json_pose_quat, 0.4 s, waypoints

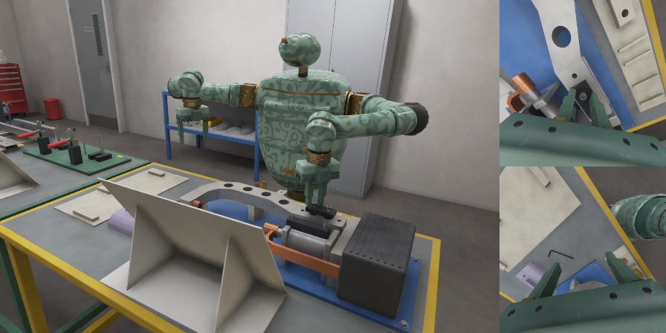R 418 -301 207, 0 0 -100, -87 50 0, 84. L 552 214 132, 0 0 -100, -68 74 0, 27. Base. Camera 1356 419 545, -83 -43 -36, -46 89 2
{"right": {"position": [0.418, -0.301, 0.207], "rotation": [0.001, -0.500, 0.866, 0.000], "gripper": 0.084}, "left": {"position": [0.552, 0.214, 0.132], "rotation": [0.000, -0.362, 0.932, 0.002], "gripper": 0.027}, "base": [0.000, 0.000, 0.000]}

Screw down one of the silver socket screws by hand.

{"right": {"position": [0.418, -0.301, 0.206]}, "left": {"position": [0.552, 0.214, 0.134], "rotation": [-0.001, -0.582, 0.813, 0.002]}}
